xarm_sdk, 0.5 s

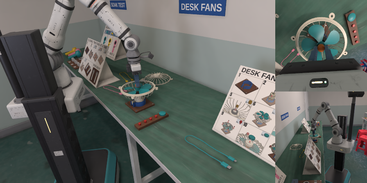R -48 -465 136, 0 0 -100, -99 -11 0, 25. Base. Camera -1034 -479 603, 89 2 -46, -4 -99 -11
arm.set_servo_cartesian([-47.8, -464.7, 136.4, 179.9, -0.1, -83.4])
arm.set_gripper_position(190)
base.move(0.0, 0.0, 0.0)

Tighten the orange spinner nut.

arm.set_servo_cartesian([-48.0, -464.6, 136.2, 179.9, -0.1, -82.2])
arm.set_gripper_position(321)
base.move(-0.2, 0.0, 0.0)
